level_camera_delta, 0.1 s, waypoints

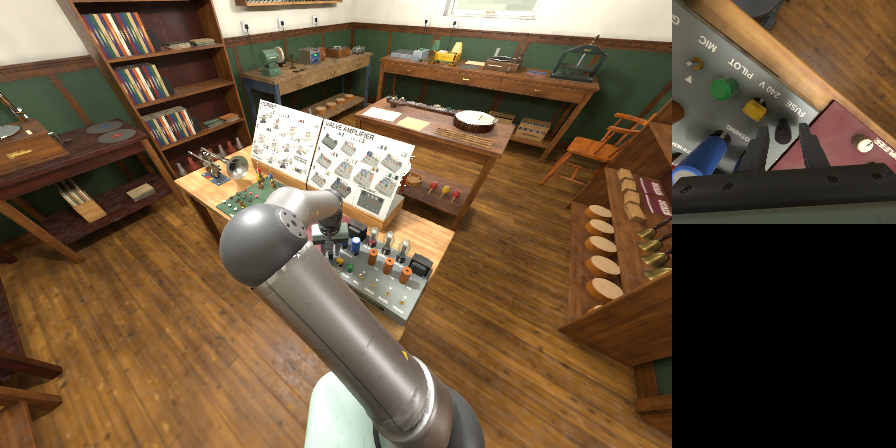R -19 624 471, 0 100 0, -100 0 -9, 35. Head 5 46. Camera 718, 0 72 70, 100 0 0

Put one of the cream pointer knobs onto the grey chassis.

R501498501500499500500 E499500
